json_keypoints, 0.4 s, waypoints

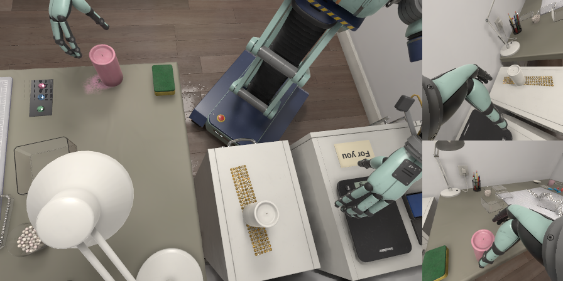R 623 -412 153, -4 50 -87, 100 9 0, 96, tips 15 -8 124, 22 102 125, 4 103 125, -13 103 122. L 554 315 215, 0 0 -100, -100 0 0, 96, tips 15 12 123, 21 -106 124, 4 -106 125, -13 -107 122. Camera 849 45 718, -33 -7 -94, -58 80 14
{"right": {"points": [628.5, -471.6, 256.8, 565.5, -416.9, 152.9, 680.7, -406.7, 152.8], "thumb": [14.5, -8.4, 124.1], "index": [21.5, 102.0, 125.3], "middle": [4.0, 102.5, 125.3], "ring": [-12.7, 103.0, 121.8]}, "left": {"points": [554.5, 314.3, 335.3, 496.3, 314.7, 215.4, 612.3, 314.8, 215.2], "thumb": [15.0, 12.0, 123.1], "index": [21.1, -105.6, 124.2], "middle": [4.0, -106.2, 125.3], "ring": [-12.6, -106.9, 121.5]}}

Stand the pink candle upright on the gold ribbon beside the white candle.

{"right": {"points": [629.8, -441.4, 194.2, 566.8, -386.7, 90.3, 682.4, -376.5, 90.3], "thumb": [14.6, -8.5, 124.4], "middle": [3.9, 102.3, 125.3], "ring": [-12.6, 103.2, 121.8]}, "left": {"points": [554.7, 314.4, 335.1, 496.6, 314.6, 215.1, 612.6, 314.7, 215.0]}}
